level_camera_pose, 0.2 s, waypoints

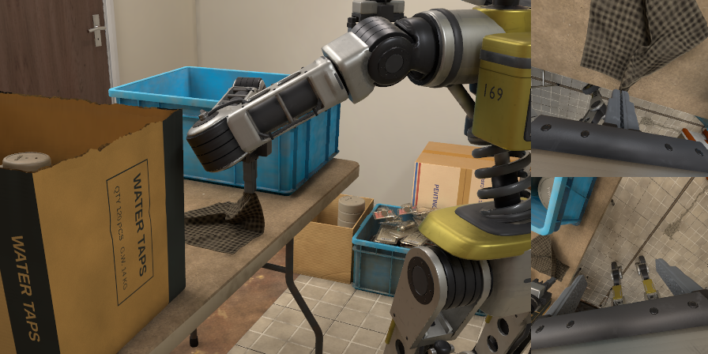R 259 218 1451, 0 100 0, 95 0 31, 110. L -34 475 1247, 0 100 0, 37 0 93, 2. Camera 597, 0 34 94, 100 0 0
R565554613500600500595500531110 L492619562500600500537500593002

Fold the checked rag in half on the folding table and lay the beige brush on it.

L488624555500600500522500598000
